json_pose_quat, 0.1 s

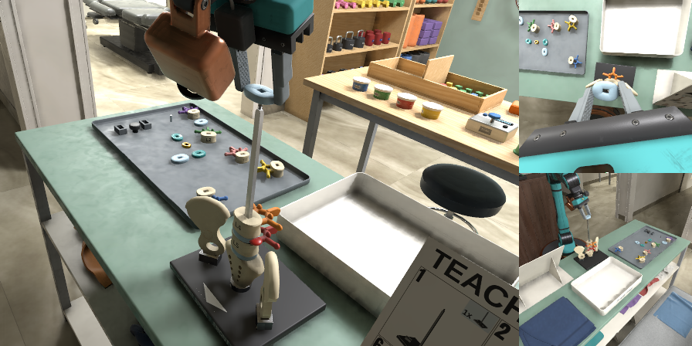R 622 -102 1120, 35 17 -92, 35 -93 -4, 45. Camera 337 -446 1268, 56 65 -52, 79 -60 10
{"arm": {"position": [0.622, -0.102, 1.120], "rotation": [0.054, -0.965, -0.173, -0.188], "gripper": 0.045}}

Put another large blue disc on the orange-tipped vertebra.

{"arm": {"position": [0.623, -0.102, 1.101], "gripper": 0.035}}
